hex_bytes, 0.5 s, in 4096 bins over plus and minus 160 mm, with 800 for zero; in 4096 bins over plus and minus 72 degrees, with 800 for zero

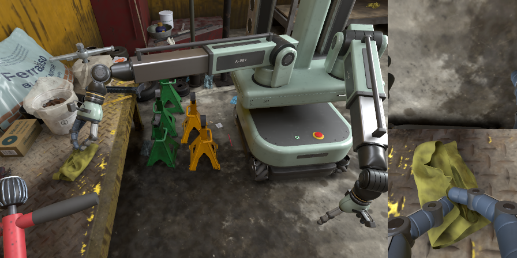R -391 539 515, -29 67 -69, -89 7 44, 11, tips 0 -7 144, 12 4 143, -12 39 147. L 499 828 389, 0 100 0, -100 0 -8, 126, tips 0 75 145, 12 -74 147, -12 -74 147. Camera 1024, -3 68 73, 100 4 0

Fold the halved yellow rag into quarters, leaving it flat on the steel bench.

7C38057BD70C82394AFED800800800800800800800800800800800800800800800000800800800800800800800800800
